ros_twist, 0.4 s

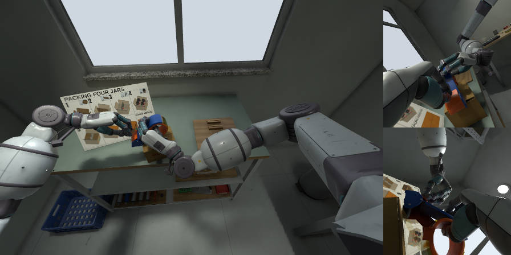R 642 53 1063, 99 10 -3, -4 70 72, 14, tips 21 41 152, 33 76 154, 8 74 153. L 637 159 1032, 5 -50 -86, -8 86 -50, 0, tips 20 -55 151, 30 -65 154, 7 -62 152. Base. Head -14 46. Camera 160 -20 1499, 68 -17 -72, -25 -97 0

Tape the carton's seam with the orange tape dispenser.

right_twist: {linear: {x: 0.000, y: 0.000, z: -0.020}, angular: {x: 0.00, y: 0.00, z: 0.00}}
right_gripper: {position: 0.000}
right_thumb: {thumb_x: 0.000, thumb_y: 0.000, thumb_z: 0.000}
right_index: {index_x: 0.000, index_y: 0.000, index_z: 0.000}
right_middle: {middle_x: 0.000, middle_y: 0.000, middle_z: 0.000}
left_twist: {linear: {x: 0.004, y: -0.023, z: -0.038}, angular: {x: 0.00, y: 0.00, z: 0.00}}
left_gripper: {position: 0.000}
left_thumb: {thumb_x: 0.000, thumb_y: 0.000, thumb_z: 0.000}
left_index: {index_x: 0.000, index_y: 0.000, index_z: 0.000}
left_middle: {middle_x: 0.000, middle_y: 0.000, middle_z: 0.000}
cmd_vel: {linear: {x: 0.000, y: 0.000}, angular: {z: 0.000}}
head: {pan: 0.00, tilt: 0.00}
